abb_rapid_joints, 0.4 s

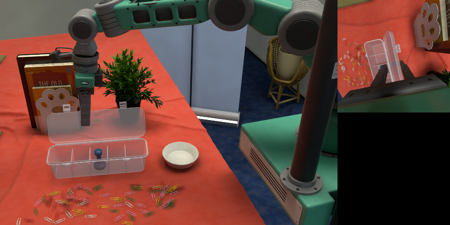R joints -58 45 19 45 -15 67 -10, 366 570 128, -5 11 -99, 99 -15 -6, 42. Torso joints 480. Camera -611 615 746, 81 -24 -54, -28 -96 0
MoveAbsJ [-57.8,44.6,18.9,44.5,-14.8,67.3,-9.6], vmax, fine, tool0;
g_MoveTo 42.0;
Set_torso [480.0];

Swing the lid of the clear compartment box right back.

MoveAbsJ [-55.5,48.7,16.1,43.1,-24.9,68.2,-2.1], vmax, fine, tool0;
g_MoveTo 100.0;
